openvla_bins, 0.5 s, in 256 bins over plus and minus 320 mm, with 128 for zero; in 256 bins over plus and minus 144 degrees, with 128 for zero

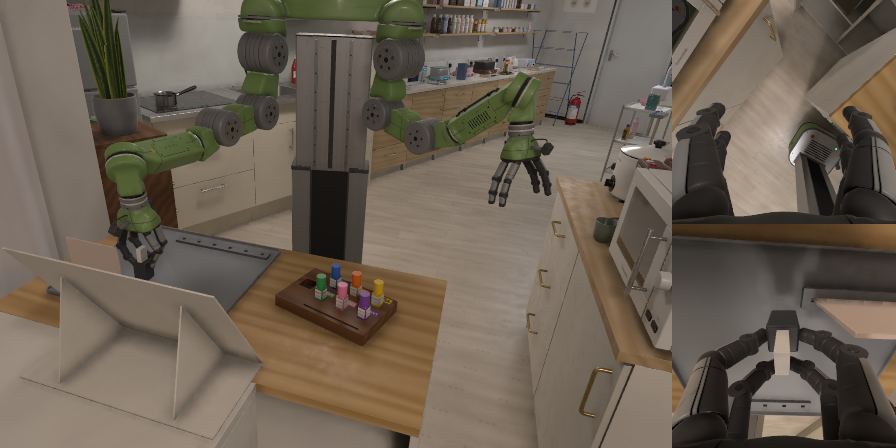R -467 84 1130, -2 86 50, -97 -14 19, 30, tips 19 -23 146, 18 22 146, -18 8 144, -18 -5 144. L 466 -74 1158, 10 95 29, -91 21 -36, 126, tips 18 74 147, 18 -74 147, -18 -74 147, -18 74 147. Base. Camera 672, 4 -90 -43

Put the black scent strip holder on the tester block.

135 124 127 128 131 130 26 128 132 126 128 123 126 128 123 125 128 132 126 128 128 128 128 128 128 255 128 128 128 128 128 128 128 128 128 128 128 128 128 128 128
